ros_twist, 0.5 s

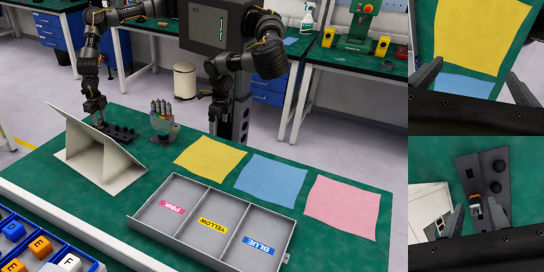R 553 -339 72, -1 0 -100, -98 -18 1, 42. L 351 237 182, 0 0 -100, -98 -18 0, 110. Base. Camera 1250 853 924, -64 -49 -59, -62 79 1

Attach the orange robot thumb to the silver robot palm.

right_twist: {linear: {x: 0.001, y: 0.000, z: -0.008}, angular: {x: 0.01, y: -0.01, z: 0.00}}
right_gripper: {position: 0.002}
left_twist: {linear: {x: 0.000, y: 0.000, z: 0.000}, angular: {x: 0.00, y: 0.00, z: 0.00}}
left_gripper: {position: 0.110}
cmd_vel: {linear: {x: 0.000, y: 0.000}, angular: {z: 0.000}}
